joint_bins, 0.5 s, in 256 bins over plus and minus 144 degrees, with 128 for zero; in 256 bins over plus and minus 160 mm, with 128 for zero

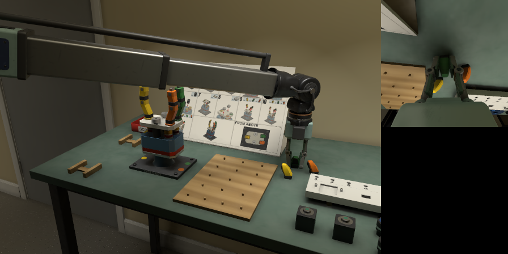R joints 46 79 270 270 0 -79 -57, 730 -706 18, 0 0 -100, 20 -98 0, 21. Torso joints 706. Base. Camera -176 -850 456, 82 45 -35, 47 -88 -2

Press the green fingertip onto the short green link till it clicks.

127 132 97 97 128 125 147 0 128 128 128 128
